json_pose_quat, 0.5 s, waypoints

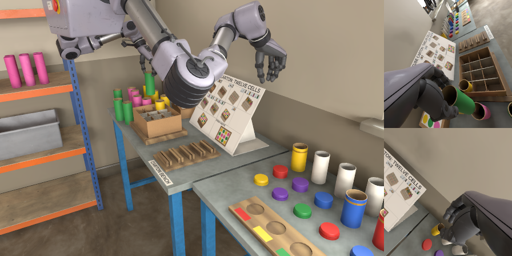R 438 -381 1133, 1 0 -100, 100 -1 1, 21, tips 15 29 124, 22 65 125, 5 65 125, -11 40 66, -27 37 60. L 397 347 1042, 3 11 -99, -34 94 9, 44, tips 15 -17 125, 23 -76 125, 5 -76 125, -12 -43 56, -28 -40 51. Base. Camera -318 -987 1374, 54 74 -40, 80 -60 -4
{"right": {"position": [0.438, -0.381, 1.133], "rotation": [0.000, 0.710, 0.705, 0.003], "gripper": 0.021, "thumb": [0.015, 0.029, 0.124], "index": [0.022, 0.065, 0.125], "middle": [0.005, 0.065, 0.125], "ring": [-0.011, 0.040, 0.066], "little": [-0.027, 0.037, 0.060]}, "left": {"position": [0.397, 0.347, 1.042], "rotation": [0.023, -0.173, 0.983, 0.049], "gripper": 0.044, "thumb": [0.015, -0.017, 0.125], "index": [0.023, -0.076, 0.125], "middle": [0.005, -0.076, 0.125], "ring": [-0.012, -0.043, 0.056], "little": [-0.028, -0.040, 0.051]}, "base": [0.000, 0.000, 0.000]}

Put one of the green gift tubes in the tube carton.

{"right": {"rotation": [0.000, 0.709, 0.705, 0.004], "little": [-0.027, 0.038, 0.059]}, "left": {"position": [0.391, 0.244, 1.040], "rotation": [0.037, -0.260, 0.962, 0.076], "gripper": 0.029, "thumb": [0.016, -0.029, 0.123], "index": [0.023, -0.070, 0.124], "middle": [0.005, -0.069, 0.124], "ring": [-0.012, -0.042, 0.056], "little": [-0.027, -0.039, 0.051]}}
